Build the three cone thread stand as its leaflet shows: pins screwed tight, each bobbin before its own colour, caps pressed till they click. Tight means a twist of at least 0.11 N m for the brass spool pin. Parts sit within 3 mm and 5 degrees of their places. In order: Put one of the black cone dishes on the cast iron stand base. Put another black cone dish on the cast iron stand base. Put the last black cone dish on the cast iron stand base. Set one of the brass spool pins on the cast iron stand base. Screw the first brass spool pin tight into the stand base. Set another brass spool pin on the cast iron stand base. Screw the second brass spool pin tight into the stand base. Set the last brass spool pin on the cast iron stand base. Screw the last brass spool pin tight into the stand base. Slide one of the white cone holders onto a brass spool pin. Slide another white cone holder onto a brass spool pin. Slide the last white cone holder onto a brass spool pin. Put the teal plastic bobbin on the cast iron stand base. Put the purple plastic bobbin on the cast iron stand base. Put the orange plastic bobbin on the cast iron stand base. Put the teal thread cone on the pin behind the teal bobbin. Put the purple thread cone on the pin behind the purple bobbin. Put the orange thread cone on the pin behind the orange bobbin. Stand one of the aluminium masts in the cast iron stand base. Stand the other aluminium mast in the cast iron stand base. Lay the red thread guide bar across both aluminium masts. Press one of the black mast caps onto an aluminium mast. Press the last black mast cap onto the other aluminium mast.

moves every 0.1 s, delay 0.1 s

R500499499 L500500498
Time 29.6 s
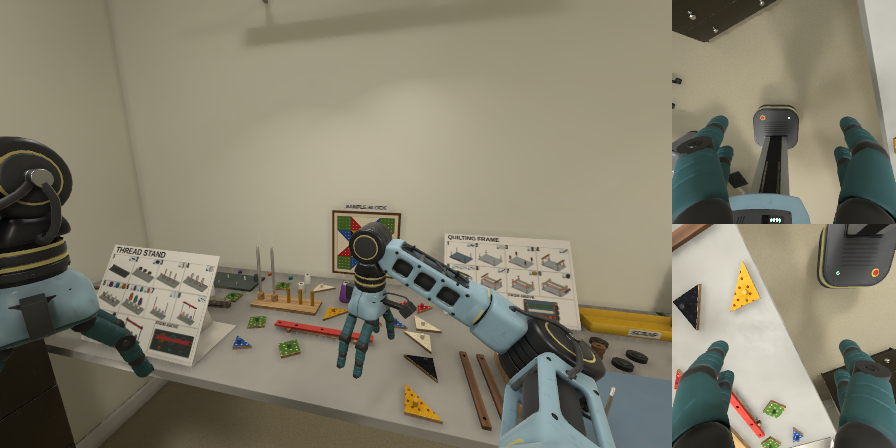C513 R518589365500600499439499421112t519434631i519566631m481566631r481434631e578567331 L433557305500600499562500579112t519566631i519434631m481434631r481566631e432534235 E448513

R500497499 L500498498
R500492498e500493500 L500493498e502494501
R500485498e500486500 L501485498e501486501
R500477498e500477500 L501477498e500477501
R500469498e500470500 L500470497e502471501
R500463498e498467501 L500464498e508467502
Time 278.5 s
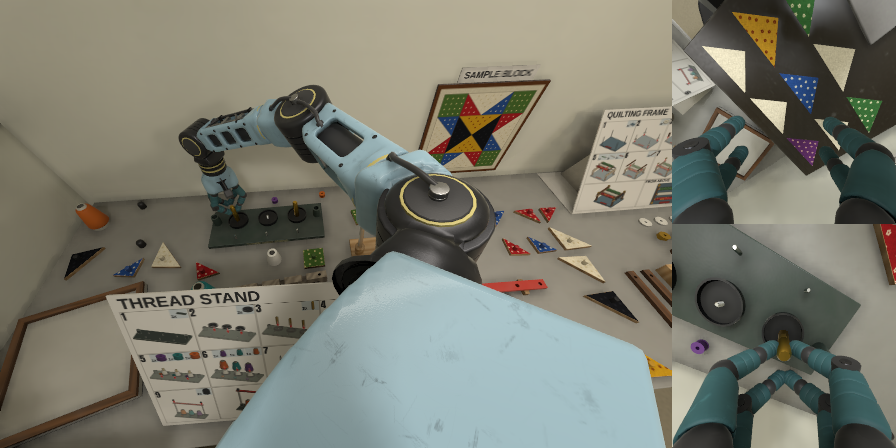C552 R426640376498600499415498448007t519489630i519512630m481506630r481496630e493558348 L385579202500600501446501416081t518548631i519452631m481451631r481548631e425536137 E436552

R505499501500526500500i499474485
R505499500500526500500i499474485
R505500500500526500500
R505500500500526500500
R505500499500526500500
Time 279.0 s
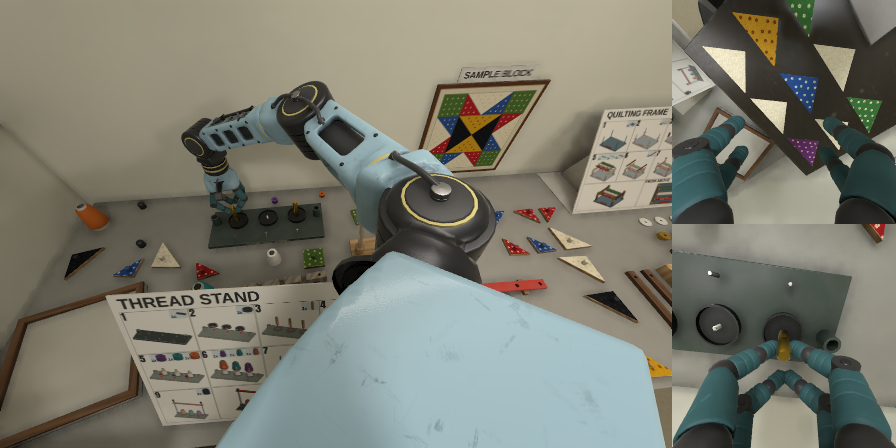C552 R427640377498600499402498480007t519488630i519512630m481506630r481496630e494557349 L384579202500600501446501416081t518548631i519452631m481451631r481548631e424536137 E436552

R505500499500526500500
R505500499500526500500e502496501
R505500499500526500500
R506500499501526500500
R505500498501527500500
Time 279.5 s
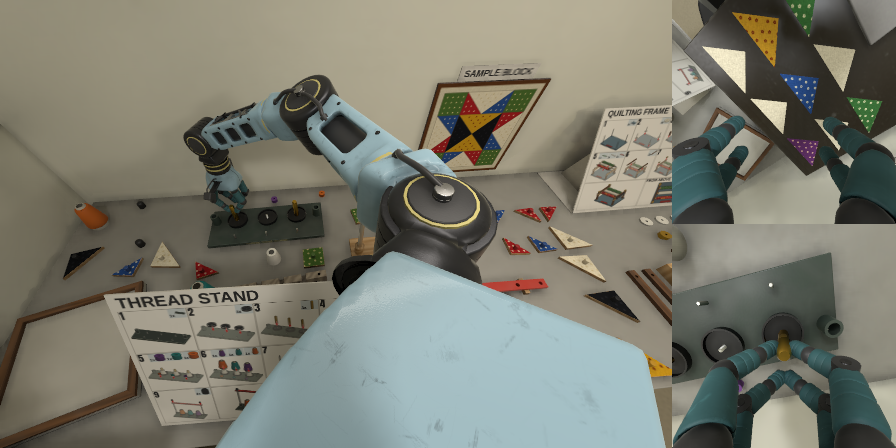C552 R428639377498600500401498515007t519488630i519512630m481506630r481496630e495555350 L384578202500600501446501416081t518548631i519452631m481451631r481548631e424536137 E436552

R505500498500527500500
R505500498500526501500
R505500497500526501500
R505500497500526500500
R505500497500526500500
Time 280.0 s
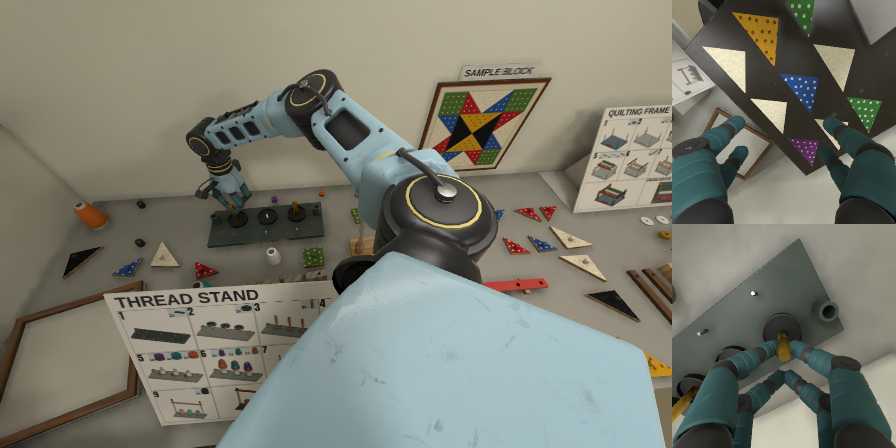C552 R430639377498600501413497549007t519488630i519512630m481506630r481496630e498554351 L384578202500600501446501416081t518548631i519452631m481451631r481548631e424536137 E436552

R504500496500526500500e499497500
R504500496500526500500e500496500
R504500496500526500500e499497500
R504500496500526500500e500498500
R503500496500526500500e500499500
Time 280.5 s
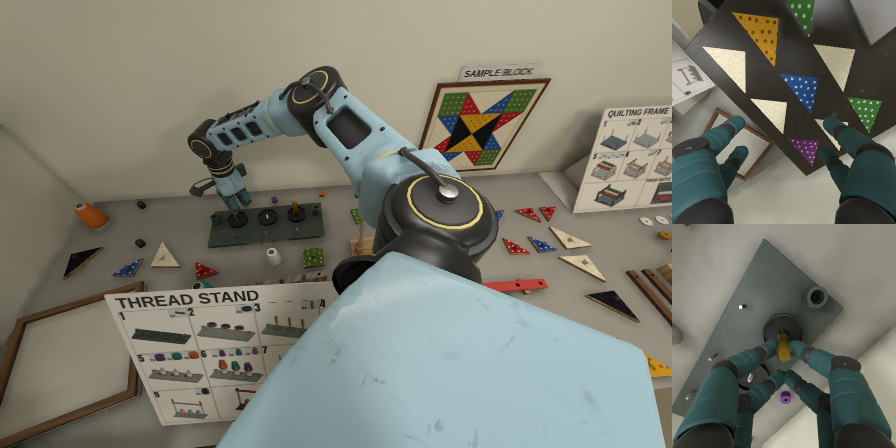C552 R431639376498600502435498576007t519489630i519512630m481506630r481496630e498553351 L384579202500600501446501416081t518548631i519452631m481451631r481548631e424536137 E436552

R503500495500526500500e499498500
R503500495500526500500
R503500495500526500500
R503500495500526500500
R502500496500526500500
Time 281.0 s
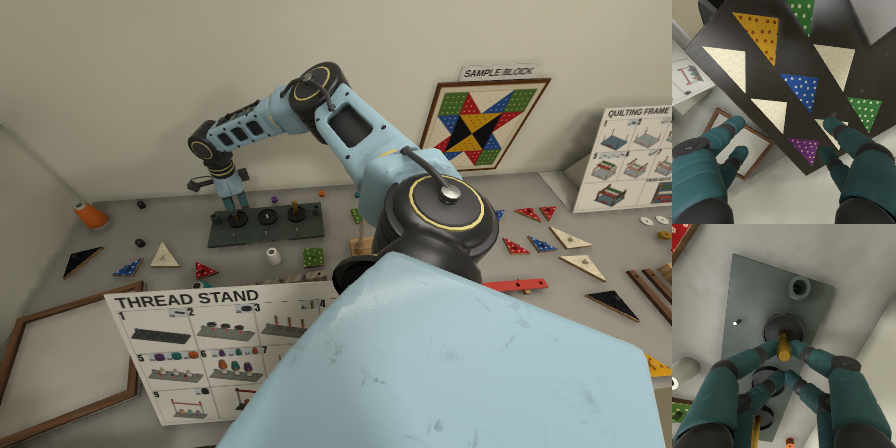C552 R432639375499600502465498594007t519489630i519512630m481506630r481496630e499552351 L384578202500600501446501416081t518548631i519452631m481451631r481548631e424536137 E436552

R502500496500526500500
R502500496500526500500
R501500495500526500500
R501500495500526500500
R500500496500525500500
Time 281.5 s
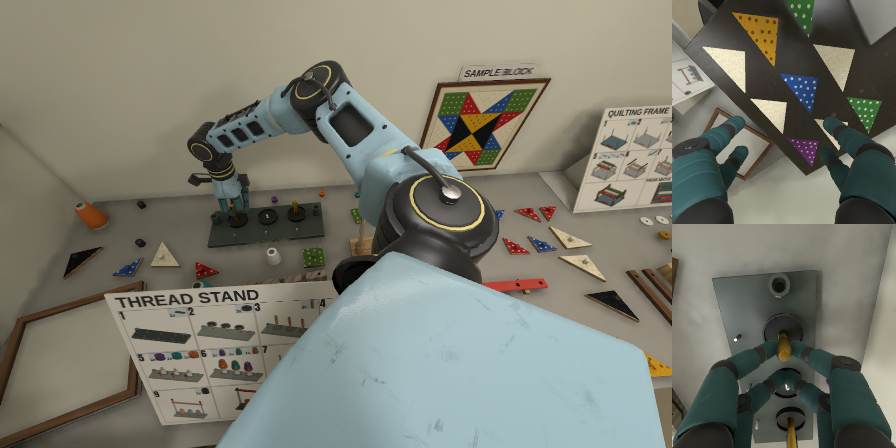C552 R433639374500600502500498600007t519489630i519512630m481506630r481496630e500551352 L384578202500600501446501416081t518548631i519452631m481451631r481548631e424536138 E436552

R500500497500518500500
hold
hold
hold
hold
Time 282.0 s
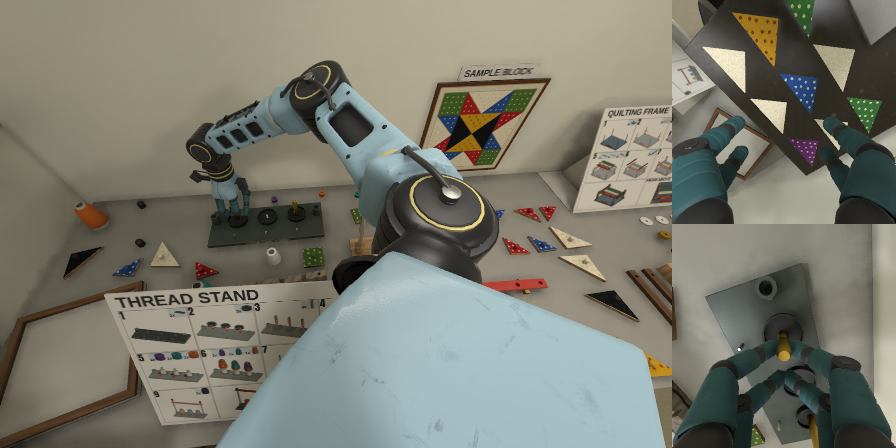C552 R433639373500600502515498599007t519488630i519512630m481506630r481496630e499551352 L384578202500600501446501416081t518548631i519452631m481451631r481548631e424536138 E436552

hold
R501500498500508500500
R500500497500516500500
R500500496500523500500
R500500496500525500500
R499500496500526500500
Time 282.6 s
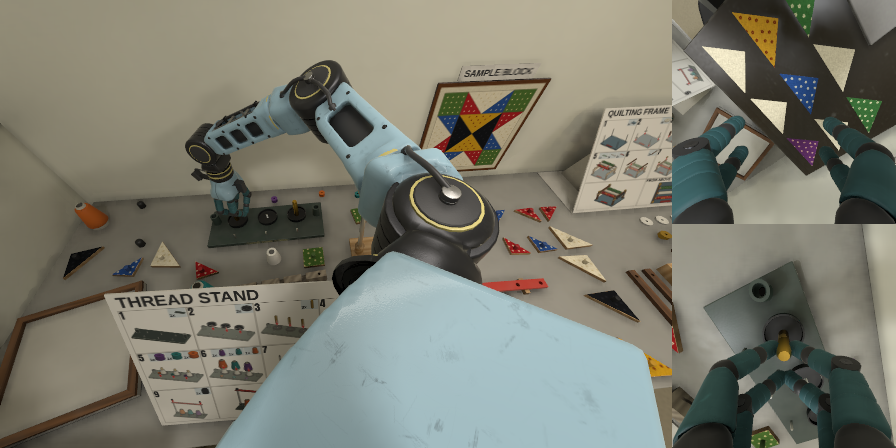C552 R433639372501600502534498594007t519488630i519512630m481506630r481496630e499551352 L384579202500600501446501416081t518548631i519452631m481451631r481548631e424536138 E436552

R499500496500526500500
R499501496500526500500e493498498
R498501496500526500500
R498501496500526500500
R498501496500526500500
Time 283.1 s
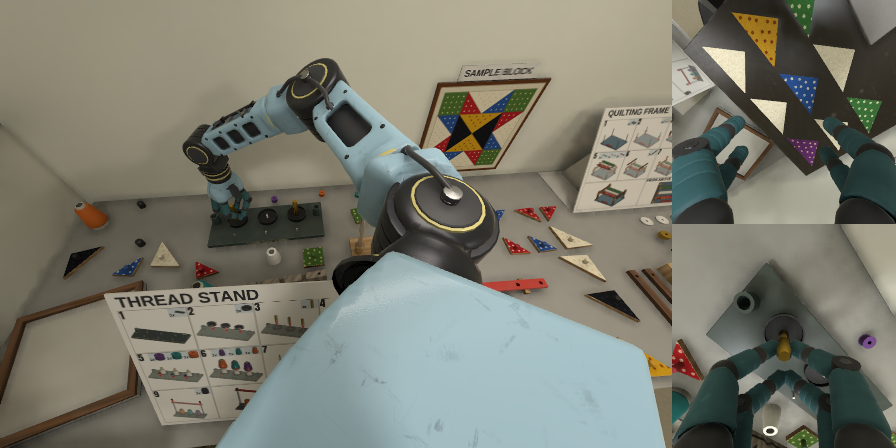C552 R432639371501600502564498577007t519488630i519512630m481506630r481496630e498550351 L384578202500600501446501416081t518548631i519452631m481451631r481548631e424536138 E436552

R498500497500526500500e498506498
R498500497500526500500
R498500497500526500500
R498500498500526500500
R498500498500526500500
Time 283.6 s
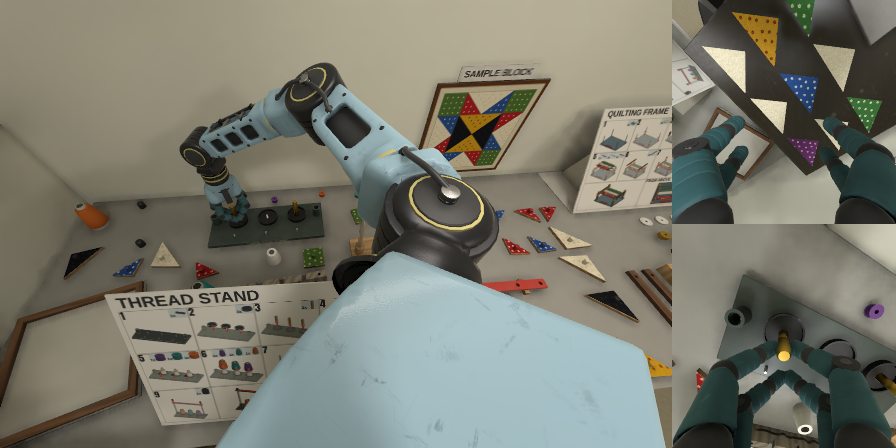C552 R431640369502600501587498550007t519488630i519512630m481506630r481496630e497552351 L384579202500600501446501416081t518548631i519452631m481451631r481548631e424536137 E436552

R498501498500526500500
R498501498500525500500
R498500498500523500500
R498500499500519500500
R499500499499514500500
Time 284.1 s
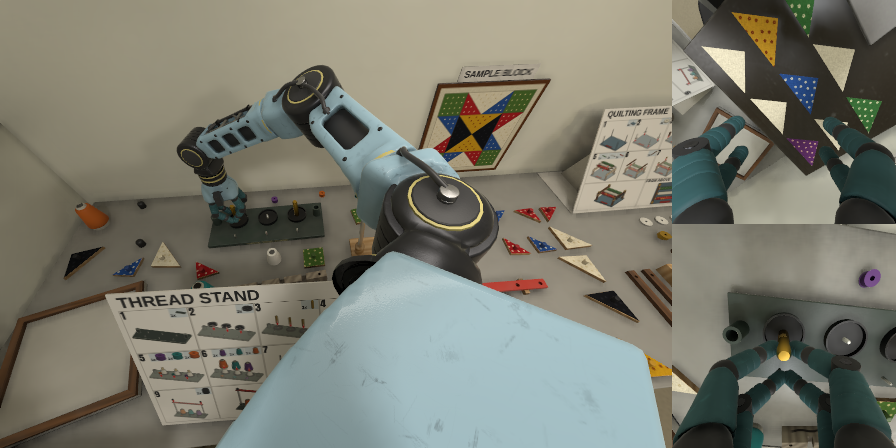C552 R430640369502600501598498520007t519488630i519512630m481506630r481496630e496552350 L384579202500600501446501416081t518548631i519452631m481451631r481548631e424536137 E436552

R500500500499509500500
Rt499516492i501474485
R501500500500502500500i501475485
Ri501475485
Ri501475486
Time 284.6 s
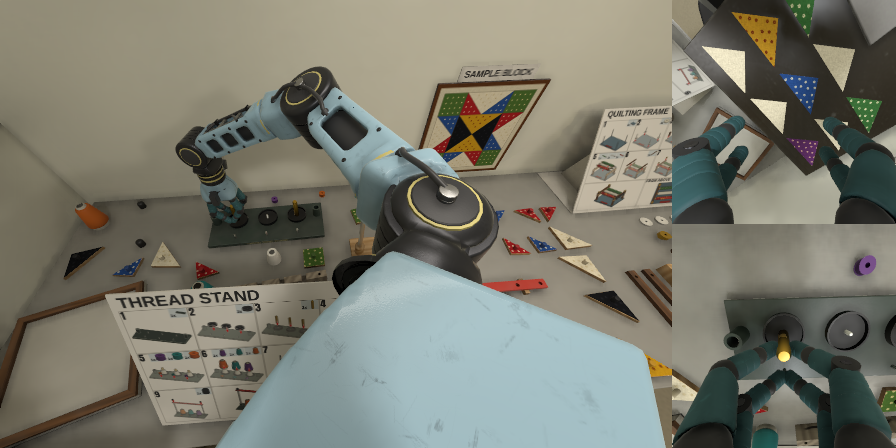C552 R430640369502600500599498512007t518488630i519512630m481506630r481496630e496553350 L384579202500600501446501416081t518548631i519452631m481451631r481548631e425536137 E436552

Rt500516493i501475486
Rt500512495i501480490m500481489r500520488
Rt500504499i500493498m500493497r500507497
Rt500499500i500501500m500501500r500499500
Rt500497500i500503500m500503500r500497500
Rt500495500i500505500m500505500r500495500
Rt500492500i500509500m500511500r500488500
Ri500506500r500488500
Rt500498500i500502500
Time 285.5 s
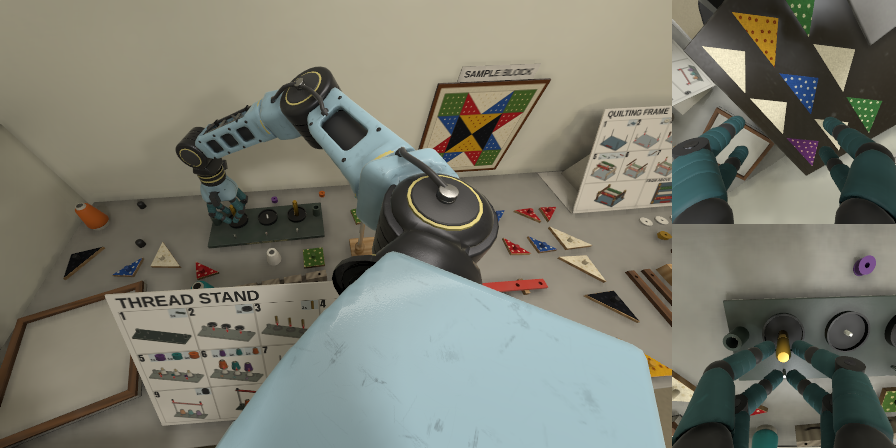C552 R430640369502600500599498512022t518480630i519519630m481514631r481487631e496553350 L384579202500600501446501416081t518548631i519452631m481451631r481548631e424536137 E436552

Rt500499501i500502501m500506500r500493500
R501498499
hold
hold
R501499500
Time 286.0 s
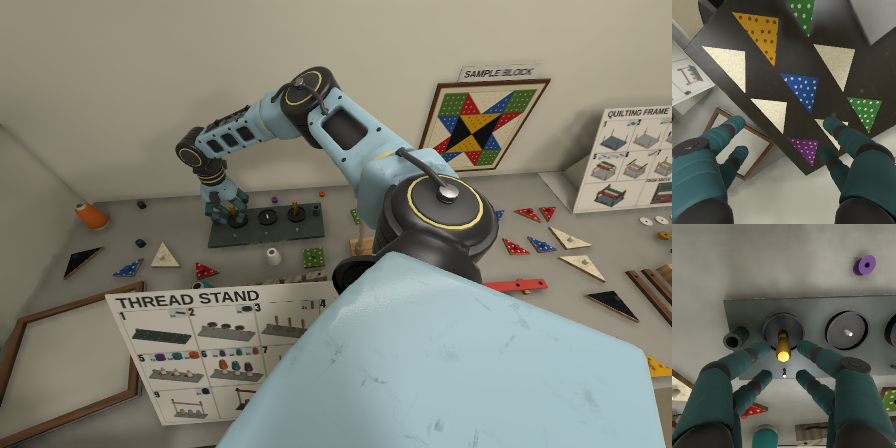C552 R430640369502600500599498512027t518478631i519522631m481522631r481478631e496553350 L384579202500600501446501416081t518548631i519452631m481451631r481548631e424536137 E436552

hold
hold
hold
R501499500500500501500
R500499500500500502500
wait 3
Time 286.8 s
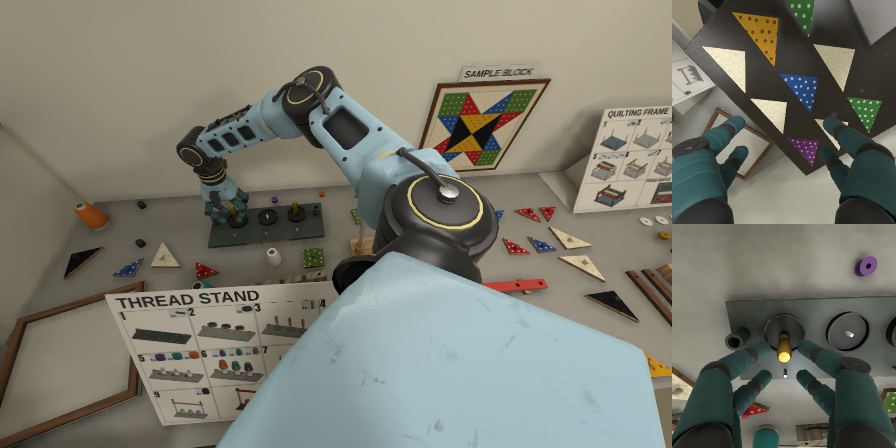C552 R429640369501600500599499512027t518478631i519522631m481522631r481478631e496553350 L384579202500600501446501416081t518548631i519452631m481451631r481548631e424536137 E436552

R503499500501492500500
R504499500501483500500
R506499501500470500500e502499501
R507499502500459500500e503498501
R508499503500452500500
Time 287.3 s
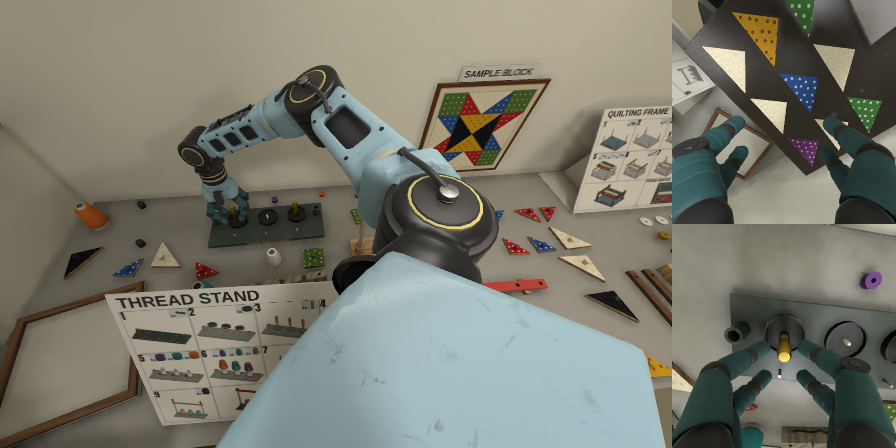C552 R430639369501600501593499536027t518478631i519522631m481522631r481478631e498552351 L384579202500600501446501416081t518548631i519452631m481451631r481548631e424536137 E436552

R508499504500448500500
R507500505500447500500
R506500505500447500500
R505499506500447500500
R505499507500447500500e500502500
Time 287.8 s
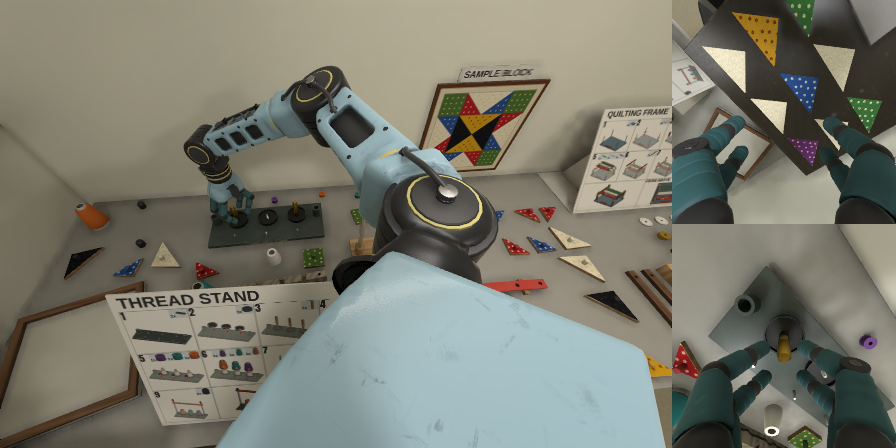C552 R432640371500600501548499588027t518478631i519522631m481522631r481478631e500553352 L384579202500600501446501416081t518548631i519452631m481451631r481548631e424536137 E436552

R504499508500447500500e499501499
R503499509500447500500
R502499508500447500500
R501499508500447500500
R499499507500447500500
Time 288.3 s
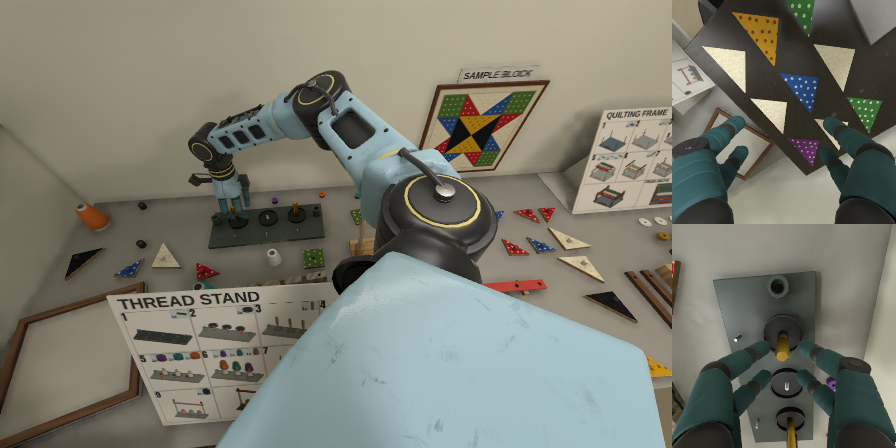C552 R432640375500600501479499598027t518478631i519522631m481522631r481478631e500555352 L384580202500600501446501416081t518548631i519452631m481451631r481548631e424536137 E436552

R498499507500447500500
R497499507500447500500e492503496
R496500506500447500500
R494499505500446501500
R494499505500446500500
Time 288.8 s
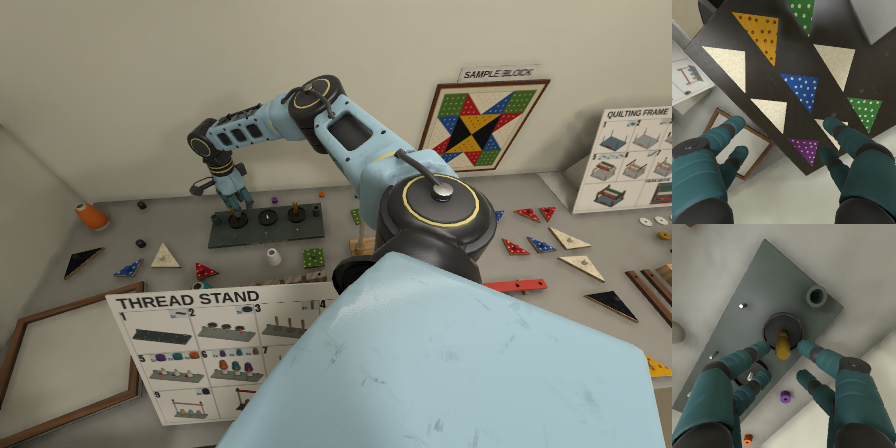C552 R430639377499600500420500560027t518478631i519522631m481522631r481478631e498556350 L384579202500600501446501416081t518548631i519452631m481451631r481548631e424536137 E436552

R494499504500447500500
R493499503501447500500
R493499501501447500500e488503494
R493500500501447500500
R493499498500447500500
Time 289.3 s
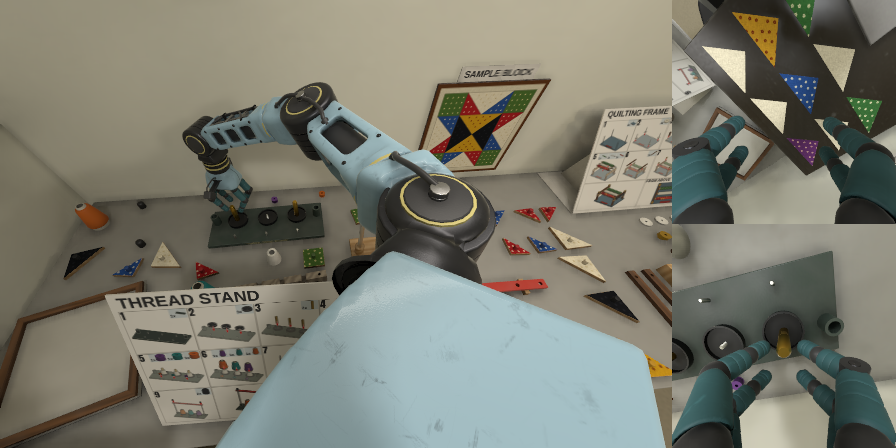C552 R427639378500600500400500493027t518478631i519522631m481522631r481478631e494558349 L384579202500600501446501416081t518548631i519452631m481451631r481548631e424536137 E436552

R493499496500447500500
R493499495500447500500
R493499494500446500500
R494499493500446500500e493501495
R495499492500447500500e494500497
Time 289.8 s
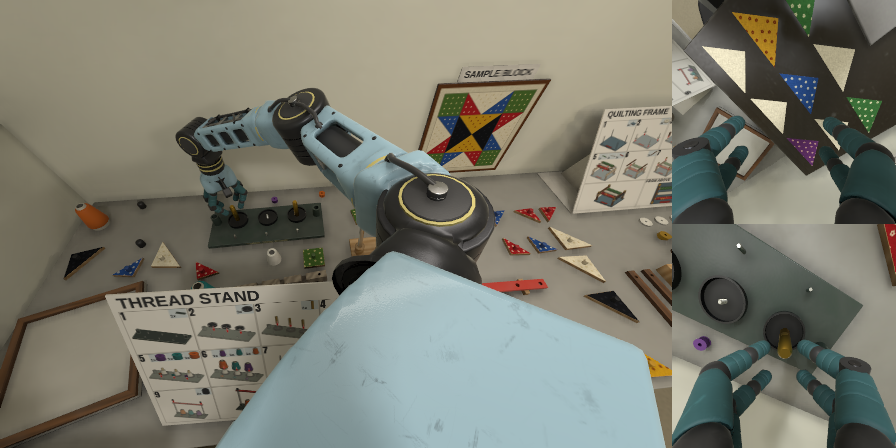C552 R425639376500600499429500429027t518478631i519522631m481522631r481478631e492559347 L384579202500600501446501416081t518548631i519452631m481451631r481548631e424536137 E436552

R496499492500447500500e496499497
R498499491500447500500e498500499
R499498491500447500500
R500499491500447500500
R501499491500447500500
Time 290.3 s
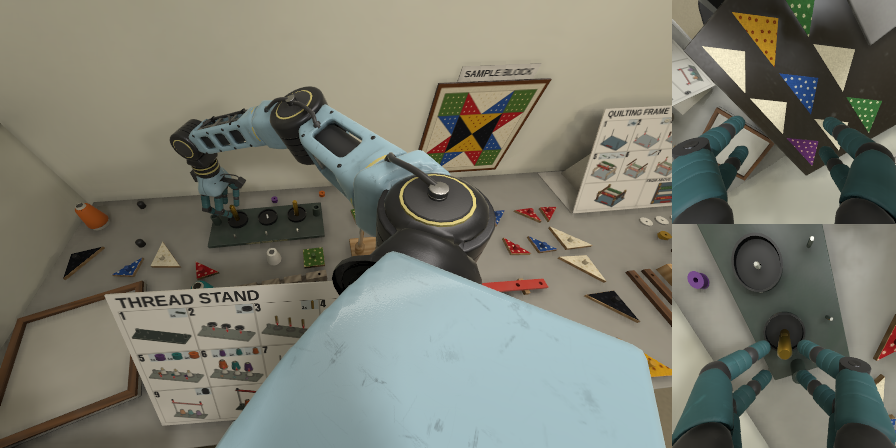C552 R424639373500600499493499400027t518478631i519522631m481522631r481478631e492558347 L384579202500600501446501416081t518548631i519452631m481451631r481548631e425536137 E436552

R503500490500447500500
R504499491500447500500e504498502
R505499491500447500500e505497503
R505499493500450500500e504497502
R506500494500454500500e505499503
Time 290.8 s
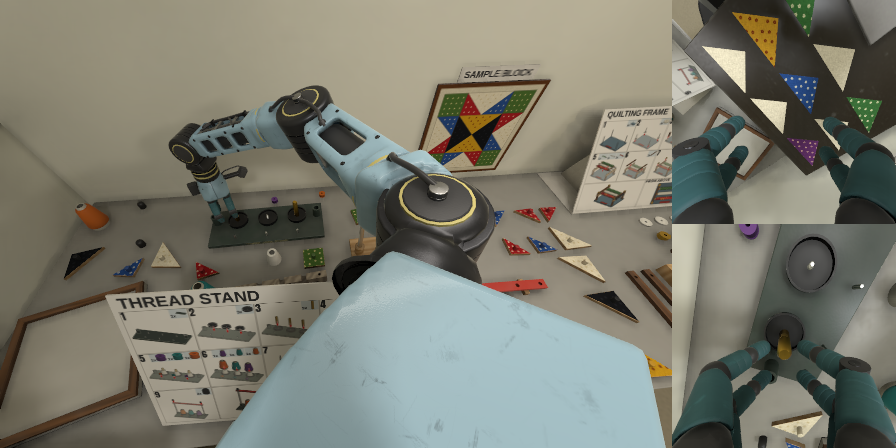C552 R425639370501600500559499420027t518478631i519522631m481522631r481478631e494558348 L384579202500600501446501416081t518548631i519452631m481451631r481548631e424536137 E436552

R505499496500462500500
R505500496500471500500
R503499498500482500500
hold
hold
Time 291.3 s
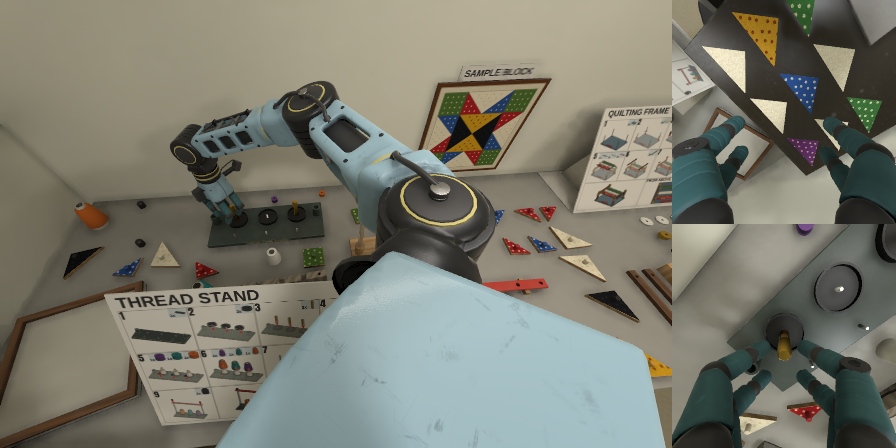C552 R427639369501600500585499447027t518478631i519522631m481522631r481478631e496557349 L384578202500600501446501416081t518548631i519452631m481451631r481548631e424536137 E436552

hold
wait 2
Rt500506500i500495500m500495500r500505500
R501500499
Rt500506500i500495500r500505500
Rt500506500i500495500m500496500r500505500
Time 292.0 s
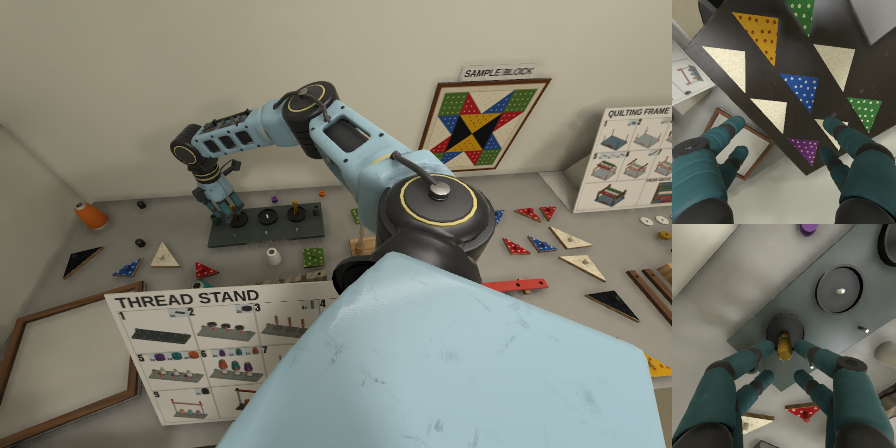C552 R427639369501600500585499448017t518484631i519517631m481518631r481482631e496557349 L384578202500600501446501416081t518548631i519452631m481451631r481548631e424536137 E436552

Rt500506500i500495500m500496500r500505500
Rt500506500i500495500m500496500r500505500
Rt500501499i500499500m500496500r500505500
Rm500496500r500505500
Ri500500499m500496500r500505500
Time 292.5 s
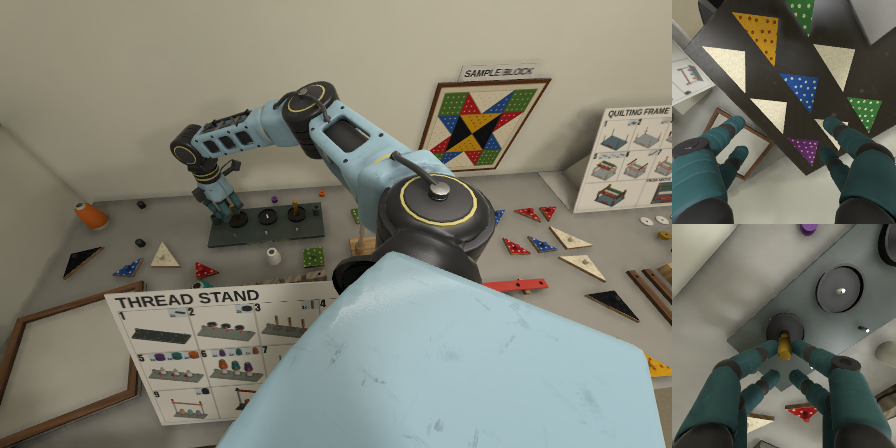C552 R427639369501600500585499448012t518487632i519515632m481512631r481489631e496557349 L384579202500600501446501416081t518548631i519452631m481451631r481548631e424536137 E436552

Rm500496500r500505500
Rm500496500r500505500
Rm500496500
Rm500495500
Rt500506498i500491497m500492497r500508496
Rt500516493i500477489m500478487r500523486
Rt500524486i500465478m500468475r500534474
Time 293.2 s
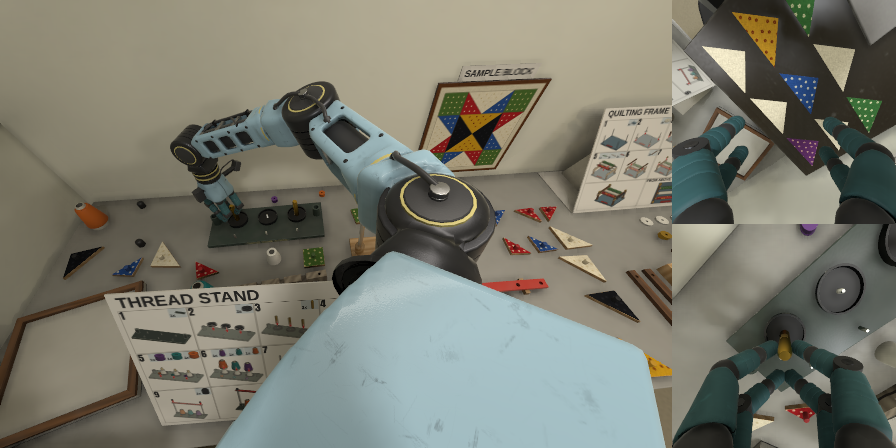C552 R427639369501600500585499448010t518488631i519514631m481507631r481495631e496557349 L384578202500600501446501416081t518548631i519452631m481451631r481548631e425536137 E436552

Rt500525485i500464476m500466473r500536472
R501498499500502500500i500464476
R501498499500505500500t501524486
R500498500500511500500
R499498501500517500500
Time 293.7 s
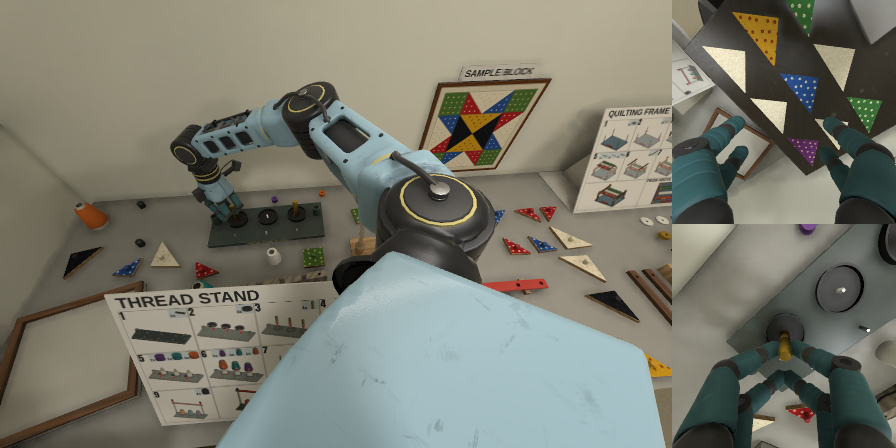C552 R427639369501600500584499446007t518490630i519513630m481505630r481496630e496558349 L385578202500600501446501416081t518548631i519452631m481451631r481548631e425536137 E436552

R499498501500522500500
R499499502500525500500
R499499502500526500500
R499499502501527500500
R499499502501527500500e494499496
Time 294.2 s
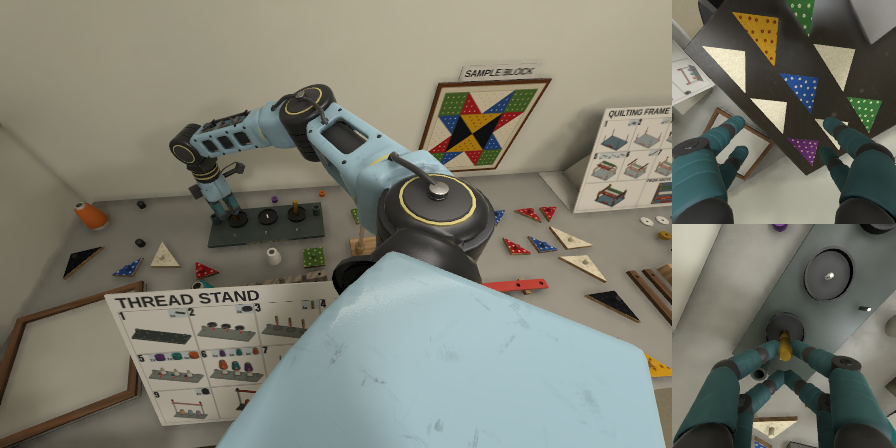C552 R426639369501600499564499423007t519490630i519513630m481505630r481496630e494558348 L385578202500600501446501416081t518548631i519452631m481451631r481548631e425536137 E436552

R499499503501527500500e494499496
R500499503500526500500e494499496
R500499503500526500500
R500499503500526500500
R500499503500526500500
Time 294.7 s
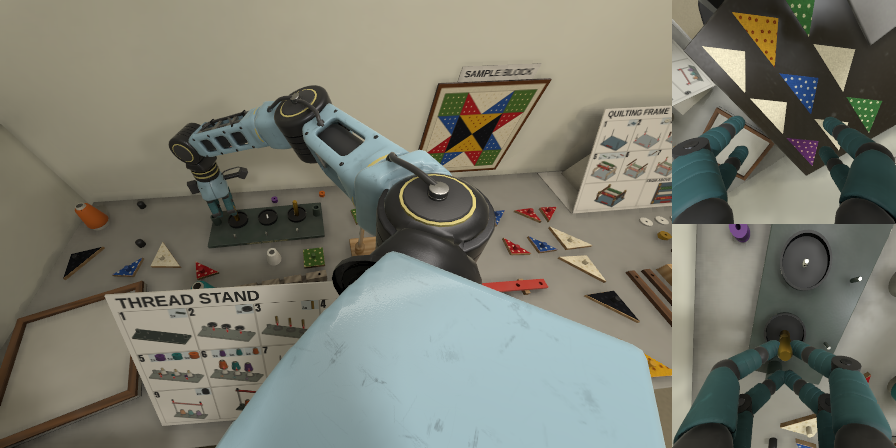C552 R425639371501600499534499406007t519490630i519513630m481505630r481496630e492558347 L385579202500600501446501416081t518548631i519452631m481451631r481548631e425536137 E436552

R500499503500526501500
R501499502500526501500
R501499502501527500500
R501499502500527500500
R502499502500527500500
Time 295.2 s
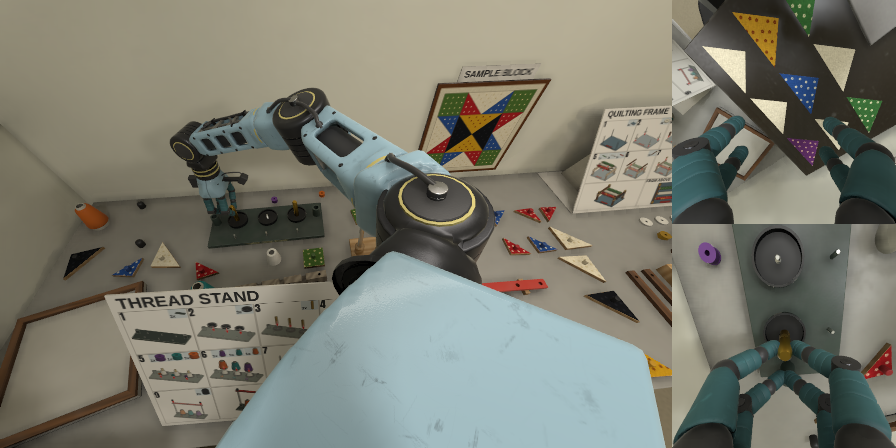C552 R424640372500600499499499400007t519490630i519513630m481505630r481496630e492559347 L384579202500600501446501416081t518548631i519452631m481451631r481548631e424536137 E436552

R502499502500526500500
R502499502500526500500
R502499502500526500500e495498498
R502499502500526500500
R502499502500526500500
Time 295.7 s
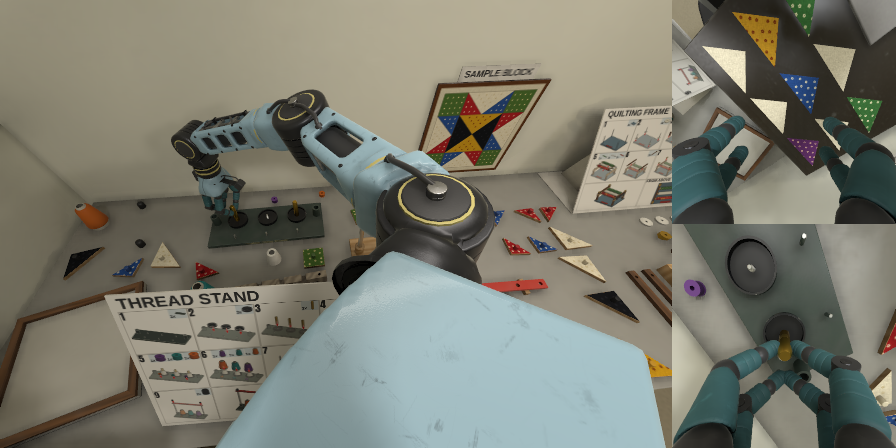C552 R424639374500600499464499407007t519490630i519512630m481505630r481496630e491559347 L385579202500600501446500416081t518548631i519452631m481451631r481548631e424536137 E436552

R502499502500526500500
R503499502500527500500t499524486i501464475
R503499502500527500500
R503499502501527500500i501464475
R503499502501526500500t500524486i501464475
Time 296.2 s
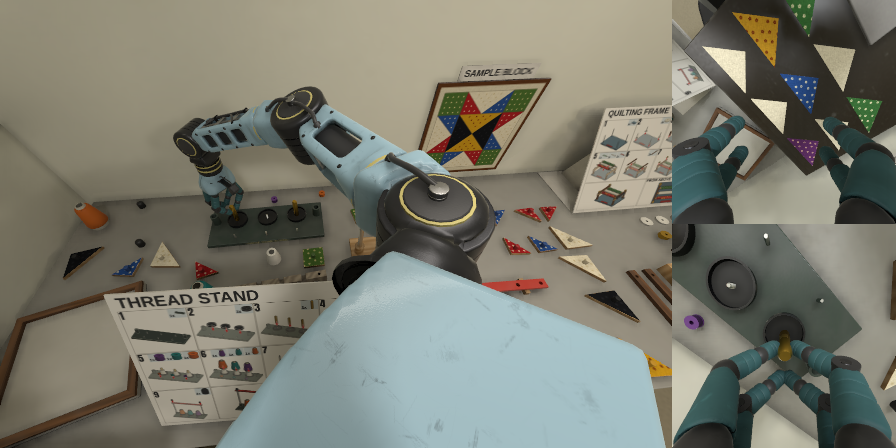C552 R425639375500600499434499425007t518490630i519512630m481505630r481496630e491559347 L384578202500600501446501416081t518548631i519452631m481451631r481548631e424536137 E436552

R503499501500526500500i501464475
R503499501500526500500i501464475
R503499501500526501500i501464475
R503499501500526501500i501464475
R504499501500526500500i501464475e500497500
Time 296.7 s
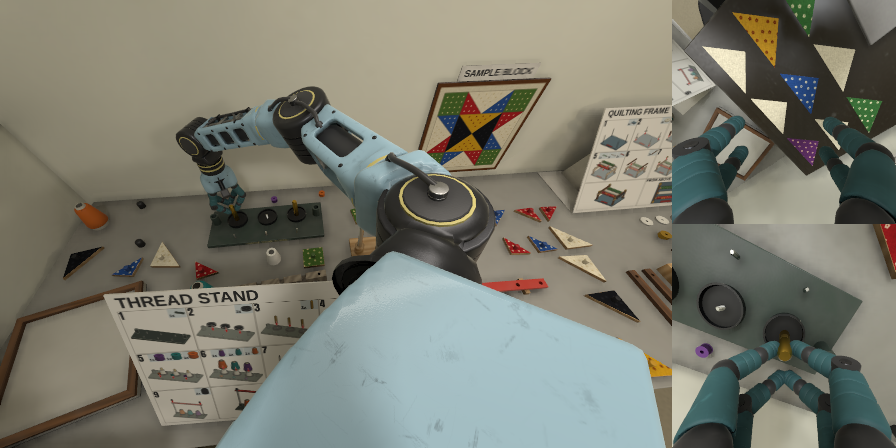C552 R426639376500600499412499452007t518490630i519512630m481505630r481496630e493558348 L384578202500600501446501416081t518548631i519452631m481451631r481548631e424536137 E436552

R504499500500527500500i501464475
R504499500500527500500i501464475
R504499499500527500500i501464475
R504499499500526500500i501464475
R504499499500526500500i501464475
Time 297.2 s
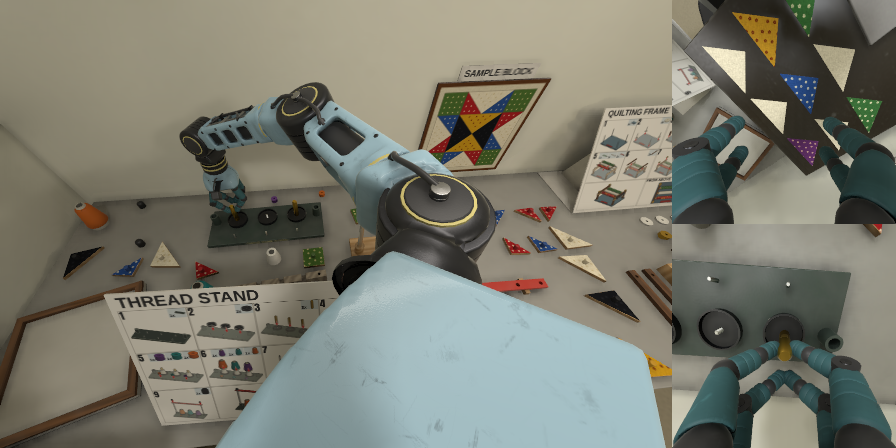C552 R427639377500600499401499486007t518490630i519512630m481505630r481496630e494557349 L384578202500600501446501416081t518548631i519452631m481451631r481548631e424536137 E436552

R504499499501526500500
R504499499501526501500
R504499499500526501500
R504499499500526501500
R504499498500527500500e501497501
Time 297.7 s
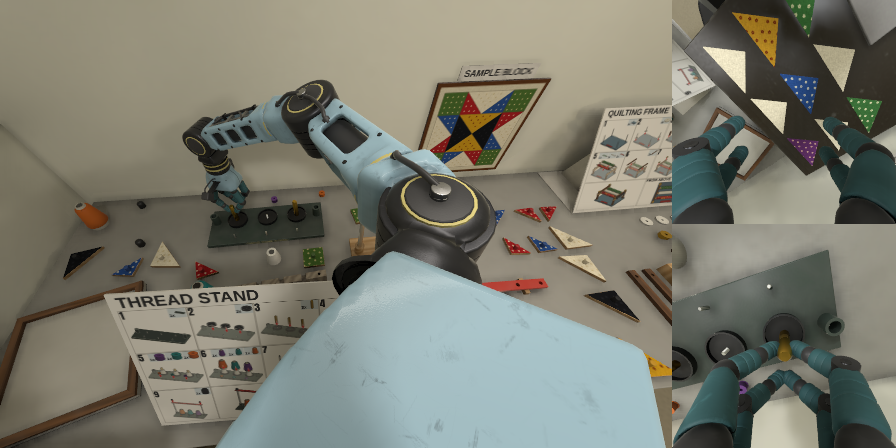C552 R428639377499600500402499521007t518490630i519512630m481505630r481496630e496557350 L384578202500600501446501416081t518548631i519452631m481451631r481548631e424536137 E436552

R504499498500527500500e501496501
R504498498500527500500e501495501
R504498498500526500500
R504498498500526500500
R504498497500526500500
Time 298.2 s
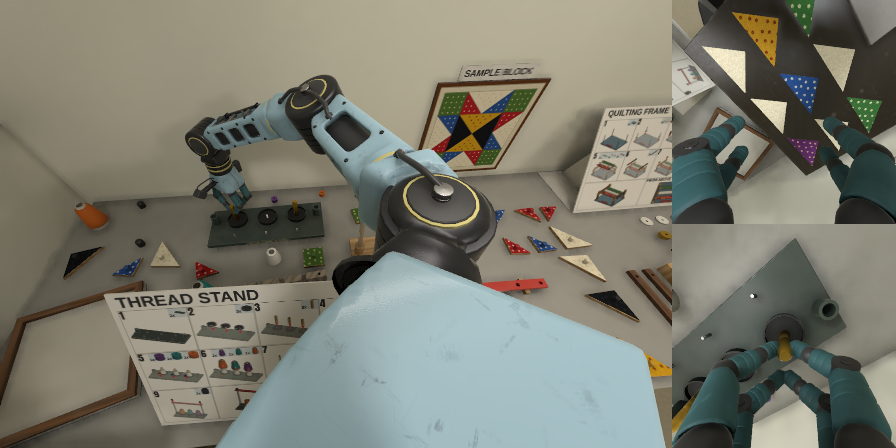C552 R430639377499600500415499553007t518490630i519512630m481505630r481496630e497555351 L384578202500600501446501416081t518548631i519452631m481451631r481548631e424536137 E436552

R504498497500527501500
R504498497500527501500
R503498497500527501500
R503499497500526500500
R503499497500526500500
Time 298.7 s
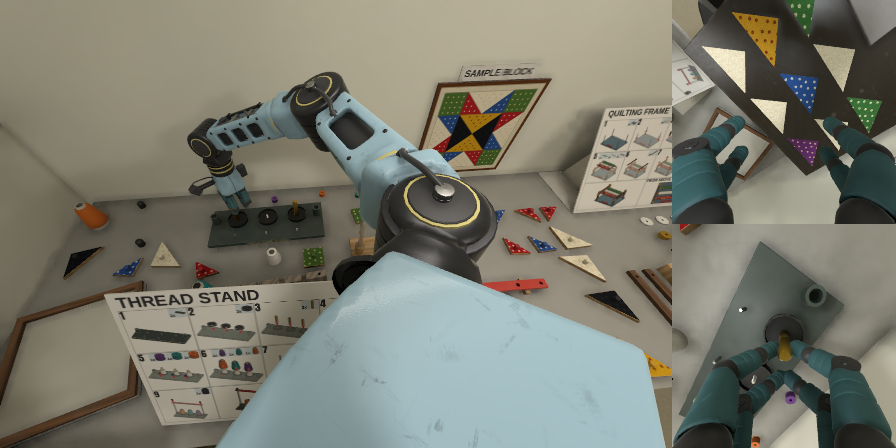C552 R431639376499600501440499580007t518490630i519512630m481505630r481496630e499555351 L384578202500600501446501416081t518548631i519452631m481451631r481548631e424536137 E436552

R503499496500526500500
R502499496500526500500e499497500
R502499496500526500500e499497500
R502499496500526500500e499496499
R502499496500527500500
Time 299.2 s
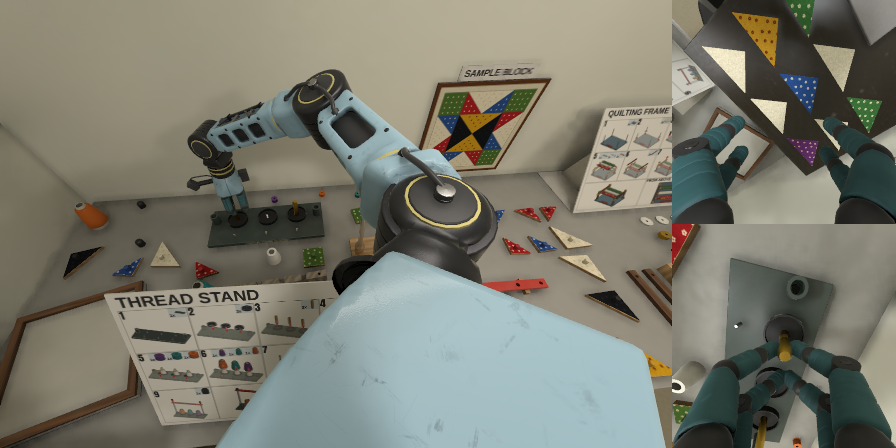C552 R432639375500600501470499595007t518490630i519512630m481505630r481496630e500554352 L384578202500600501446501416081t518548631i519452631m481451631r481548631e424536138 E436552

R502499496500527500500
R502499496500522501500
R501499498500514501500
hold
R501499499500503500500
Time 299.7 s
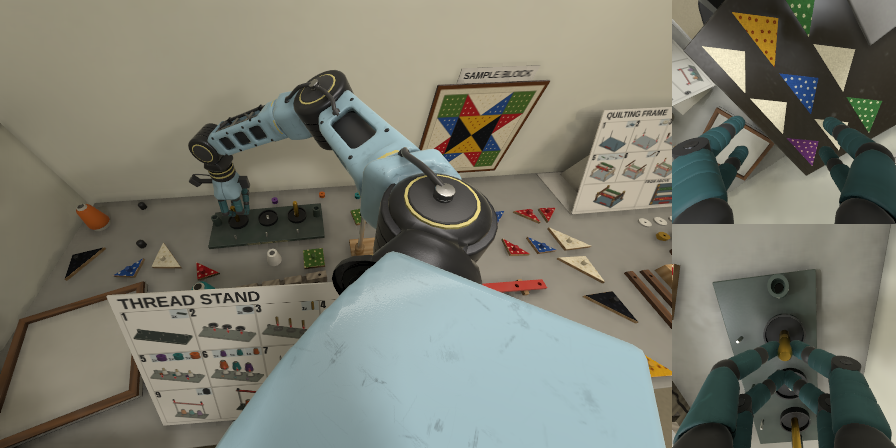C552 R433641373499600501499499600007t518490630i519512630m481505630r481496630e501555352 L384580202500600501446501416081t518548631i519452631m481451631r481548631e425536137 E436552

hold
hold
hold
R501499499500508500500
R501499498500515500500
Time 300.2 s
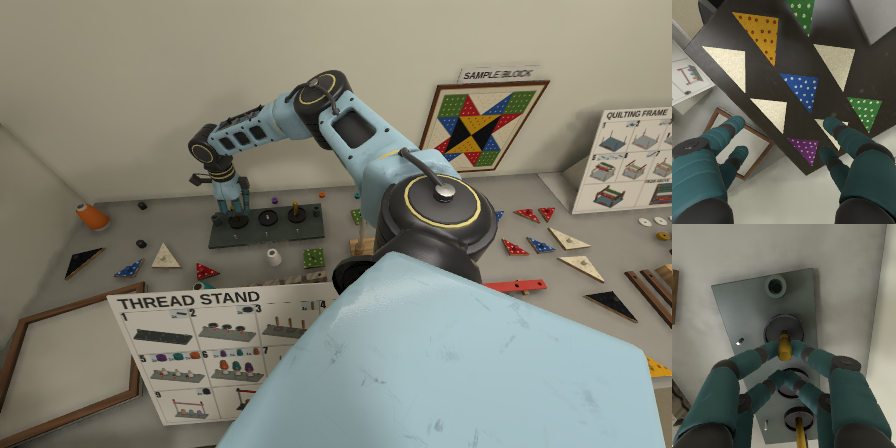C552 R433640373500600501502499600007t518490630i519512630m481505630r481496630e501555352 L384580202500600501446501416081t518548631i519452631m481451631r481548631e425536137 E436552

R500499497500522500500
R500499496500525500500
R500499496500526500500
R500499496500527501500e497496500
R500499496500527501500
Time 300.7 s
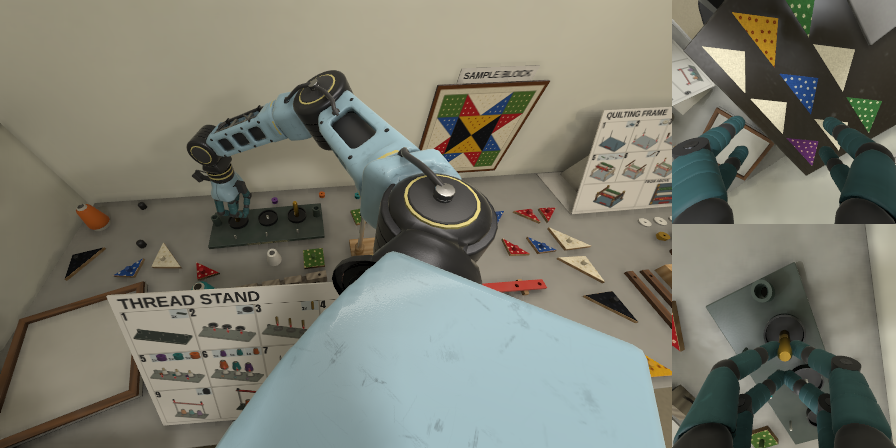C552 R433640372500600501533499594007t518490630i519512630m481505630r481496630e500554352 L384580202500600501446501416081t518548631i519452631m481451631r481548631e424536137 E436552

R500499496500527501500
R499499496500526500500
R499499496500526500500
R499499496500526500500
R499499497500527500500
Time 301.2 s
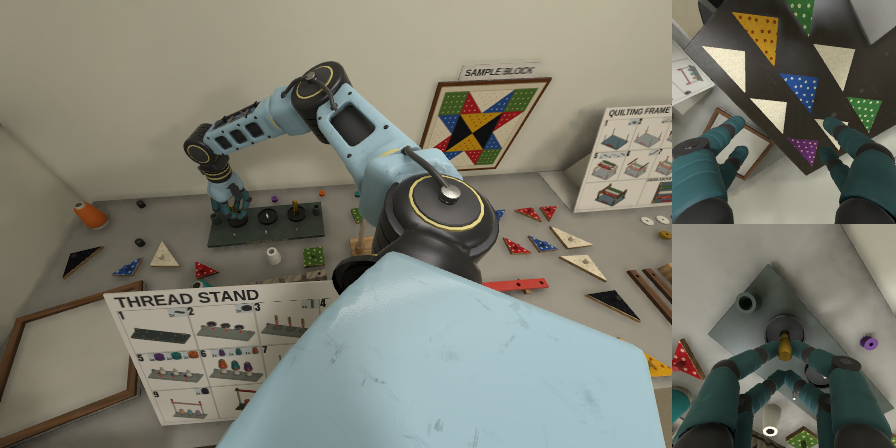C552 R432639370500600501564499577007t518490630i519512630m481505630r481496630e500552352 L384578202500600501446501416081t518548631i519452631m481451631r481548631e424536137 E436552

R498499497500527500500
R498499497500526500500
R498499497500526500500
R498499497500526500500
R498499498500526500500e494498497
